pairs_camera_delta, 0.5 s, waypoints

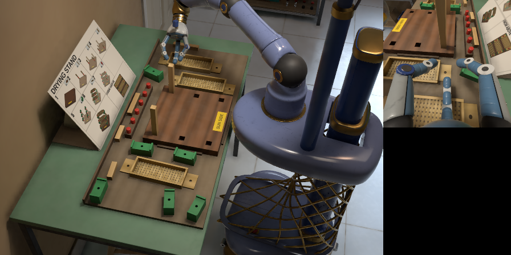R -71 -279 2037, -14 98 -16, -81 -2 58, 44, tips 0 -30 146, 26 15 147, -26 15 147. Base. Camera 1420, 0 -68 -74

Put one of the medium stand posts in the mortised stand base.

position x=+6 y=-54 z=+65 rotation rx=+19.3 ry=+28.5 rz=-1.0 thumb thumb_x=+0 thumb_y=-1 thumb_z=+0 index index_x=+0 index_y=+0 index_z=+0 middle middle_x=+0 middle_y=+0 middle_z=+0 | base forward=+0 left=+0 turn_left=+0.0
